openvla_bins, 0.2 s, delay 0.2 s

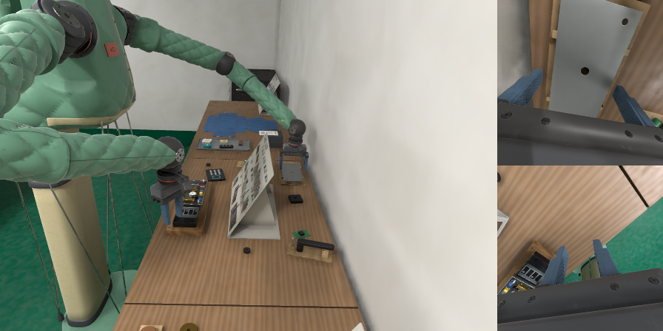R -226 153 981, -3 91 42, -54 34 -77, 40. L 223 10 1652, -3 90 43, -100 -4 2, 110. Base. Camera 745, 3 -91 -42

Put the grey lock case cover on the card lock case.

128 128 128 128 128 128 93 127 131 129 128 128 128 255 128 128 128
